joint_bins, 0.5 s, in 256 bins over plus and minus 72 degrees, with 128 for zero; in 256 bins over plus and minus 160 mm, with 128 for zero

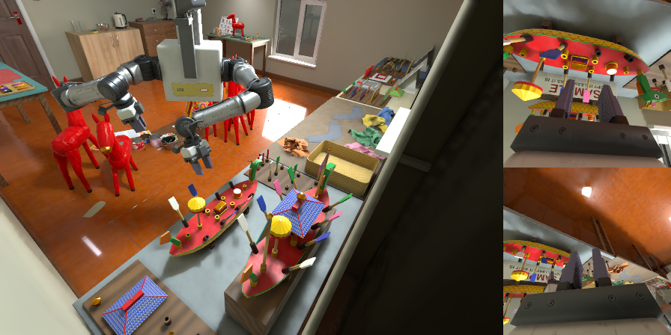R joints 80 42 -65 108 -79 100 151, 473 -158 1079, -13 24 -96, -99 -14 10, 20. L joints 94 17 -104 86 72 -90 120, 605 95 972, 28 34 -90, -77 64 0, 40. Torso joints 320. Base. Camera 1337 208 1552, -78 8 -62, 6 100 4

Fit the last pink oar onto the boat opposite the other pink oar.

129 128 129 128 129 129 128 55 134 163 129 156 134 130 121 109 122 128 128 128
